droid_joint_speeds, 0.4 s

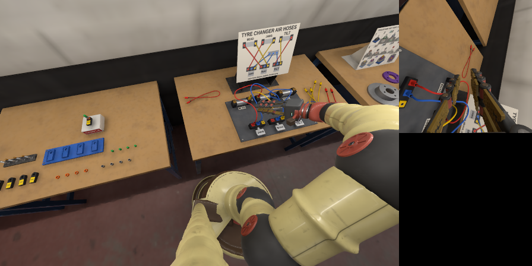R joints 34 -21 61 91 59 72 -36, 500 -43 281, 38 72 -58, 29 50 81, 25. Torso joints 253. Base. Camera 33 201 862, 41 8 -91, 18 -98 0

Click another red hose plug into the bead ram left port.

[-0.66, 0.23, -0.05, -0.38, -0.39, -0.01, -0.60, 0.81, 0.000, 0.000, 0.000, 0.000]
